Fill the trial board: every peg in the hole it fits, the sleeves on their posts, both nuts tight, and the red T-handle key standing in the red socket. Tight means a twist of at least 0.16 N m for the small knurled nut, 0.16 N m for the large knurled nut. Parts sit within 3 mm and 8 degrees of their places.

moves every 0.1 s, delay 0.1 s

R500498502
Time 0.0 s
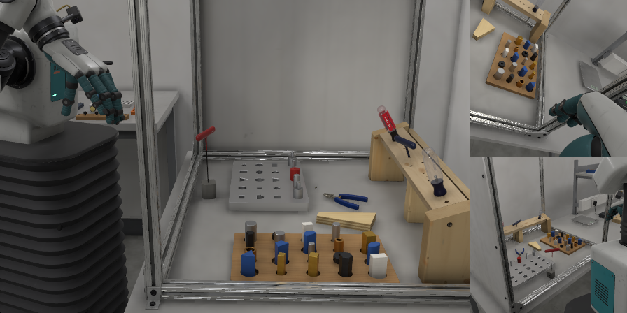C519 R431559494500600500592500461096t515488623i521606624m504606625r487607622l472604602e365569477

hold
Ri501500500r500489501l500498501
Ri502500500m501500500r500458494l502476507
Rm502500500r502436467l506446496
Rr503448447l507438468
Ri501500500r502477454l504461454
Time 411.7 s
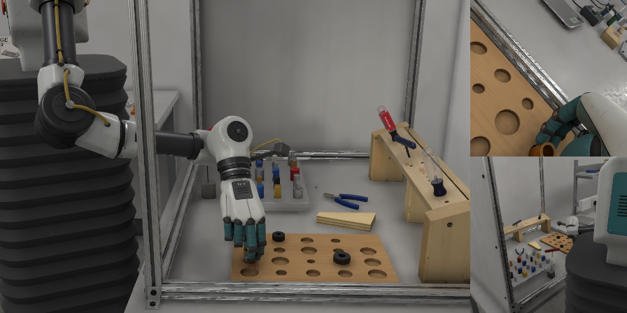C519 R505623478500600500522500403016t515529624i524558625m506560625r490541564l479539558e420560490

R500494501t501510498i499496499m500495499r500500497l501500497
R500491501m500494498r500500497
R500489501t500509498l500500497
R500487500r500500497l500500498
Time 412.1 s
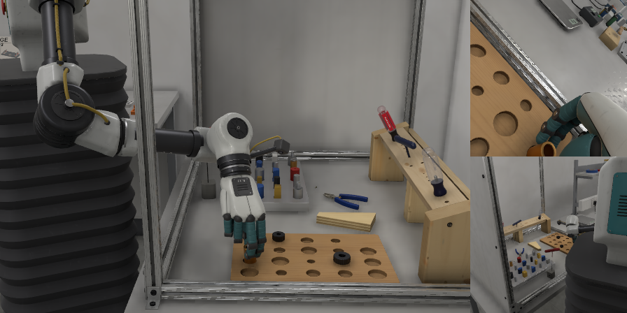C519 R505621478500600500522500403016t515529624i524559625m506560626r490540561l480539555e420558488

R500486501
R500486501r500501497l500501498
R500487501
R500490501t501512497i499495498m500493497l500501498
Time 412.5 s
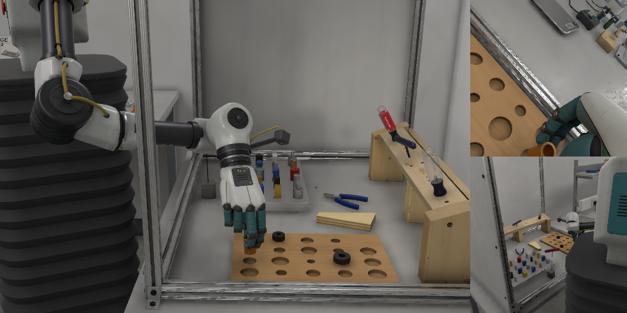C519 R505616478500600500522500403016t515529624i524559625m506560625r491541558l479540553e420555484

Rt501513497i499494498r499501498
Rt501514496m500492497l500501499
hold
Rr500502499
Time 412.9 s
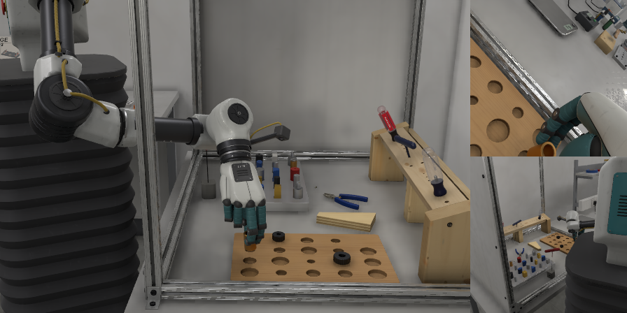C519 R505615478500600500522500403015t515529624i524558625m507560626r490541556l479541551e421554484

R500494502m499492496l500501500
R500487502
R501480503500498500500
R502475505500496500500
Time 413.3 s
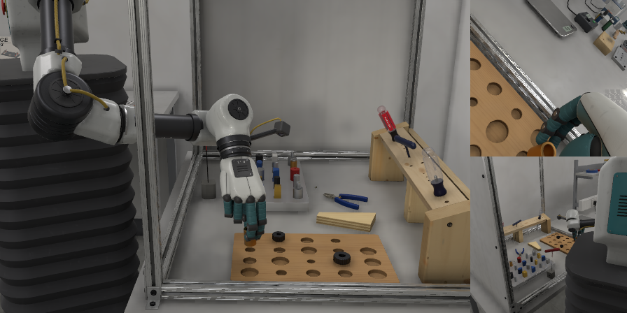C519 R505611478500600500523500403015t515529624i524558625m506560625r490543556l478542551e421551480

R504479511499492500500
R505488517499488500500
R506496521499485500500
R507498524499483500500
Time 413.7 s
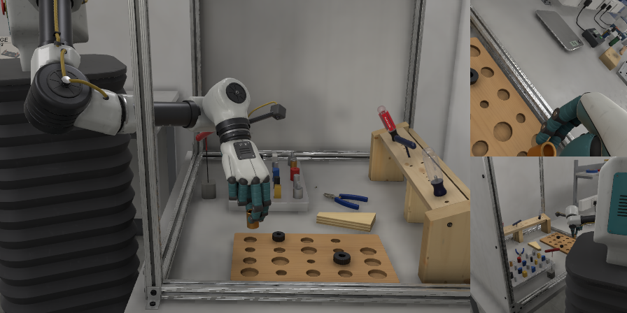C519 R507605484500600499539499408015t515529624i524558625m506560625r490543556l478542551e421550479

R508498524499482500500
R508499524499481500500
R508499524499481500500
R508499525499482500500
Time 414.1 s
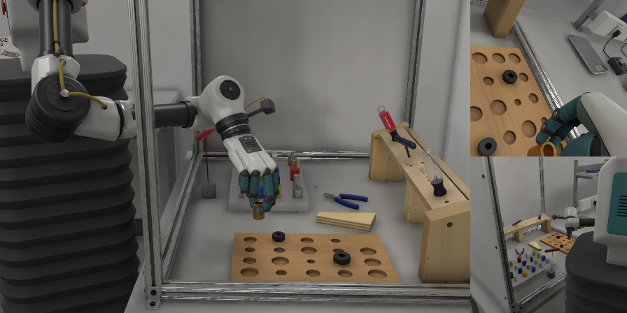C519 R510605494500600497562498422015t515529624i524558625m506560625r490543556l478542551e419556485

R508499525499482500500
R508499525500482499500
R508498525500482499500
R508498525499482500500
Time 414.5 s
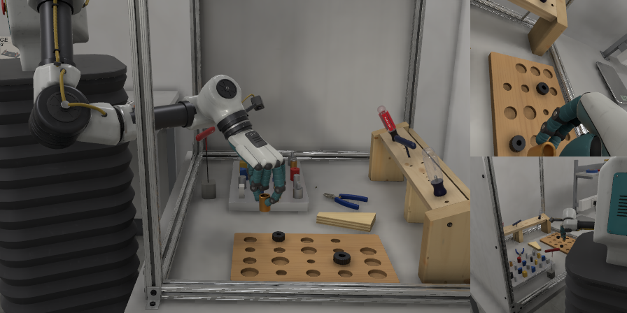C519 R514605504502600496580497440015t515529624i524558625m506560625r490543556l478542551e417560490

R508498525499481500500
R507499525499481500500
R507499524499482499500t500513497
R507499524499482499500
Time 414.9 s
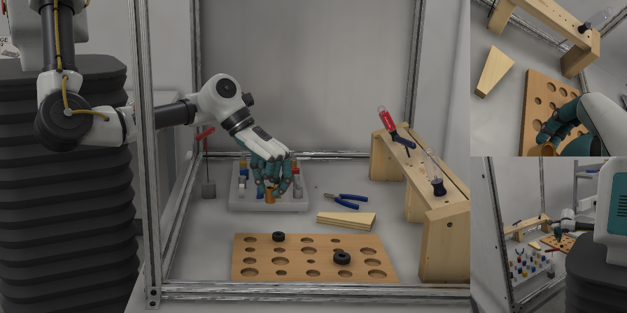C519 R517605514503600495593496464015t515529624i524558625m506560625r490543556l478542551e417564496

R507499524500482500500
R508498524500482500500
R508498524499482500500
R507499524499482500500
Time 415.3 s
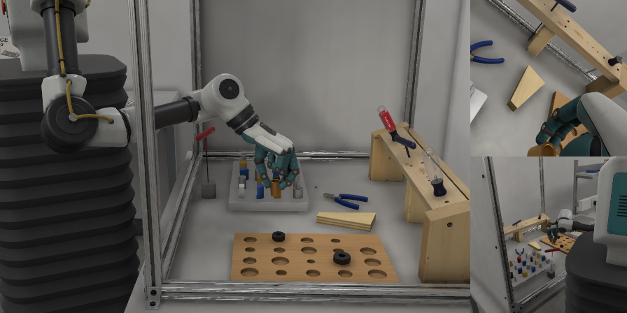C519 R521605523504600495599495490015t515529625i524558625m506560625r490543556l478542551e419567501

R507499524500482500500
R507499524500482500500
R507498524499482499500
R507498525499481499500
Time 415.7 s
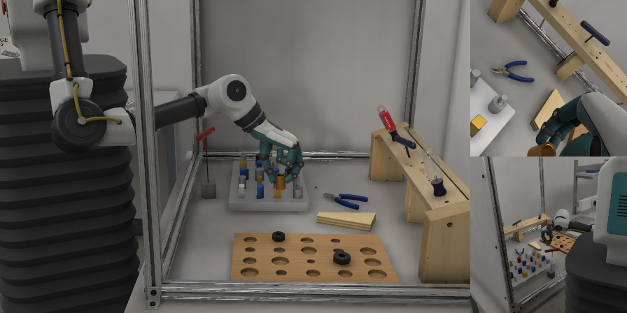C519 R524605533506600495598495517015t515529625i524558625m506560625r490543556l478542551e422569506

R507498524499481500500
R508498524499482500500
R507498524499482500500
R507498524500482500500
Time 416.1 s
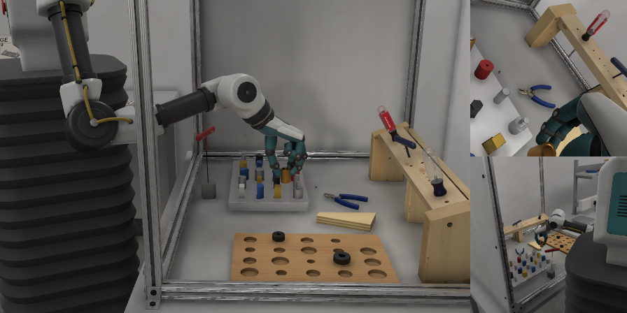C519 R527605543507600495590496542015t515529625i524558625m506560625r490543556l478542551e427571512

R507498524500481500500
R507498524499482500500
R507499524499482500500
R507499524499482500500
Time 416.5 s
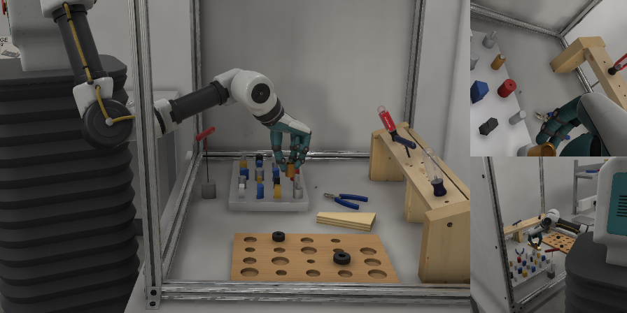C519 R531605553508600496576496565015t515529625i524558625m506560625r490543556l478542551e434571518

R507498523499482500500
R507498523500483499500t499514496
R506499520500485499500
R504499516499487500500
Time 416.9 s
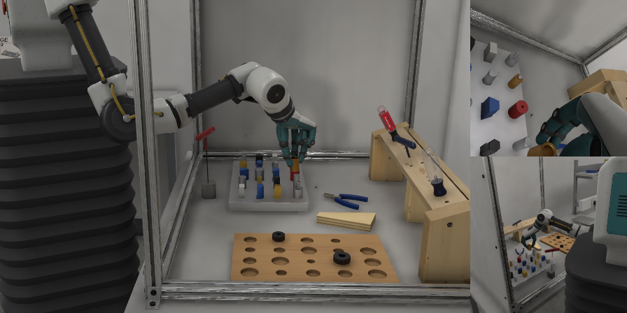C519 R534606562510599497557497582015t514529624i524558625m506560625r490543556l478542551e441570525

R503501512500491500500
R501505507500495500500
R499506502
hold
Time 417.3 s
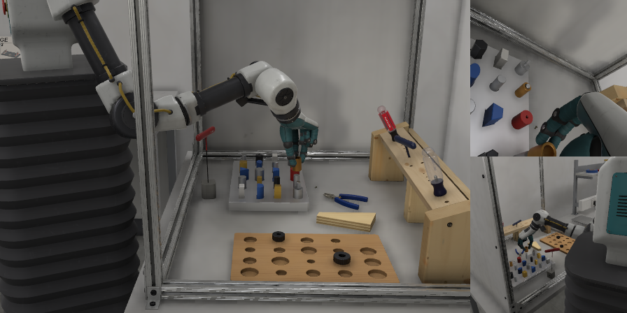C519 R535608565510599497550497587015t514529624i524558625m506560625r490543556l478542551e444570528

R499500500
hold
R499498501
R499499501
R500500501500500501500
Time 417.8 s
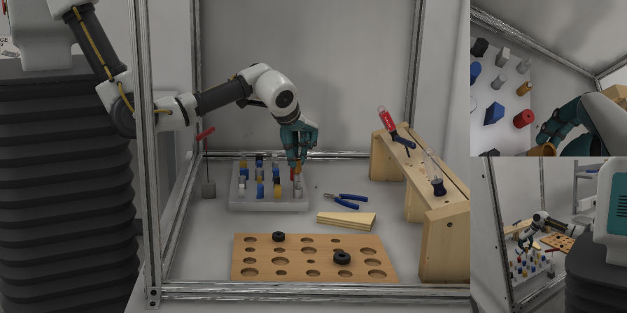C519 R535608565510599498550497587015t514529624i524558625m506560625r490543556l478542551e444570529

R500501501500500502500t501514496
R500501502501501502500
R500502502
R500502501500500501500
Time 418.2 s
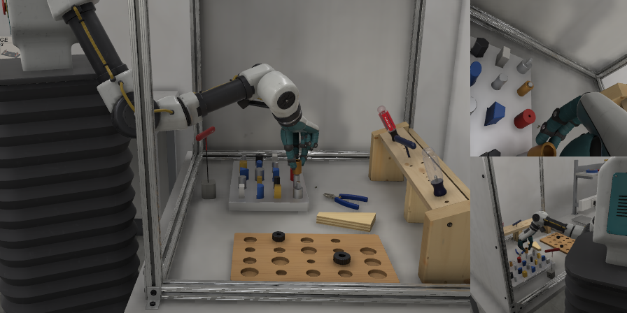C519 R535610565507600498551498586015t514529624i524558625m506560625r490543556l478542551e445569529

R499501501
R499502501
R499503500
R499505500
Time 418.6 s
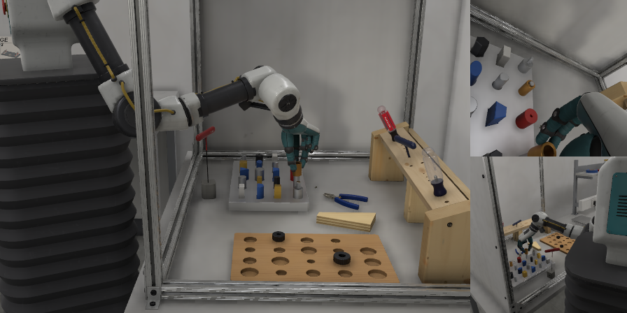C519 R536611566506600498550498586015t514529624i524558625m506560625r490543556l478542551e445569530

R499507500
R499508501
R499508501
R500508501
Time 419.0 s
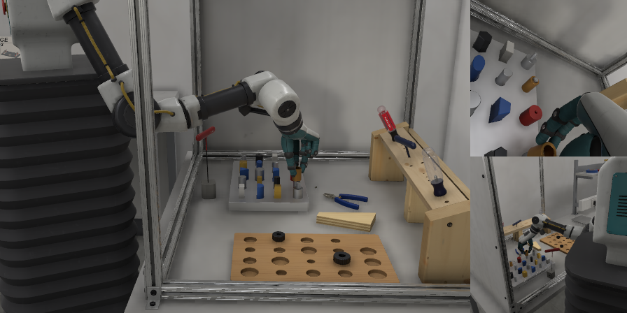C519 R536615566506600498550498586015t514529624i524558625m506560625r490543556l478542551e445569530

R500508500
R499508500
R499506500t501509498i499497499m500494498
hold
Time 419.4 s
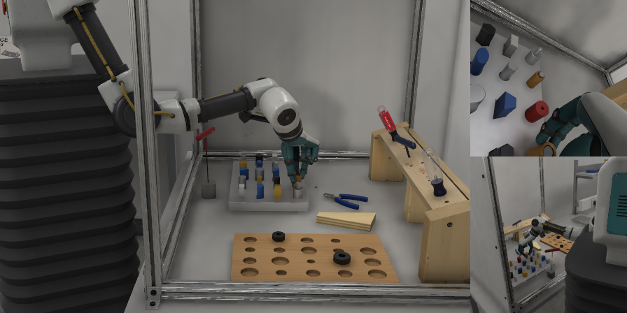C519 R536619565506600498550498586015t514529624i524558625m506560625r490543556l478542551e444570531

Rm500494497
Rt501510497i499496499m500493497
hold
hold
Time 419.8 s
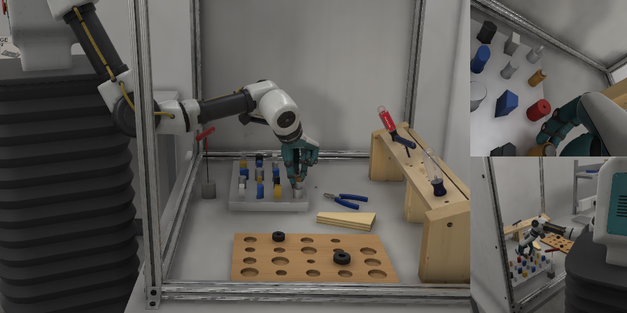C519 R536619565507600498550498586015t515529624i524558625m506560625r490543556l478542551e444570531

hold
hold
R499499500
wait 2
Rt500505499i499498499m500497499
Rt500499500i500499500m500499500
Rt500498500i500502500m500502500
Rt500496500i500504500m500504500
Rt500494500i500511500m500509500r500499502l500499501
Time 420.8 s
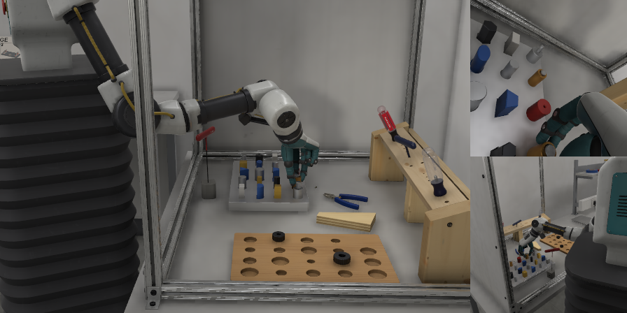C519 R536619565507600498550498586019t515527624i524560626m506562625r490543556l478542551e444570531

Rt500495500i500511500m500509500r500497503l501498505
Rt500499500i500507500m500505500r500499505l500499503
Ri500501500r500499503l501499506
Rt500502500m500499500r500500502l500499504
